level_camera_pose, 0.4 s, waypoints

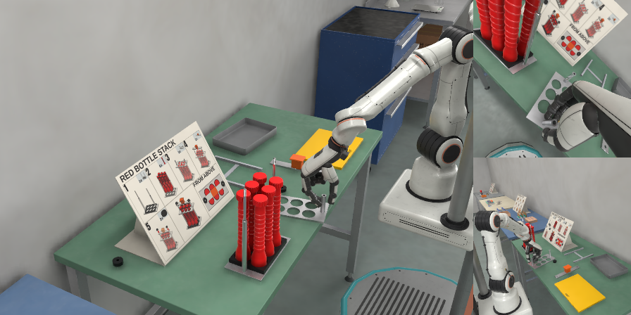R 288 994 1469, 27 96 -8, -92 28 29, 17, tips 22 45 177, 34 84 179, 9 84 179, -14 57 94, -30 56 85. Base. Camera 1052, 0 49 87, 100 0 0
R572749617527596492408528529017t500500500i500500500m500500500r500500500l500500500 B500500500

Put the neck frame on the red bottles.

R572749617527596492408528529008t499509500i500497499m500499499l501500500
